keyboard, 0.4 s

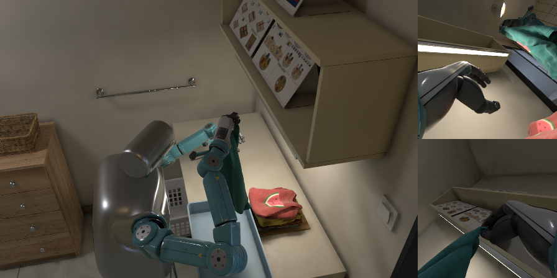R 61 761 1104, 40 41 82, 18 -91 37, 0, tips 14 41 122, 21 56 125, 5 55 124. L 107 1098 1415, 61 31 -73, -20 95 24, 50, tips 15 -14 124, 22 -79 125, 4 -79 125. Base. Camera 1378, -2 60 80, 100 3 0

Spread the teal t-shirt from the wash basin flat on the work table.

-
